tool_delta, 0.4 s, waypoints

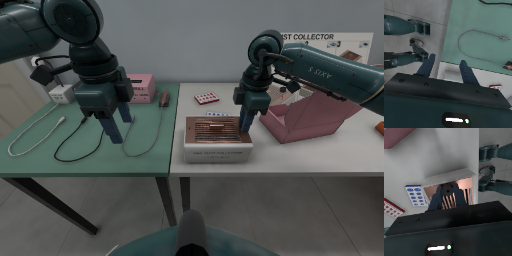R 156 302 353, 0 100 -1, 0 -1 -100, 26. L -161 238 265, 0 100 0, -1 0 100, 60. Base. Head 0 42. Camera 399, 0 67 74, 100 0 0

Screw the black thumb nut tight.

R500500500500500500515 L500500500500500500500 B500500500 E500500
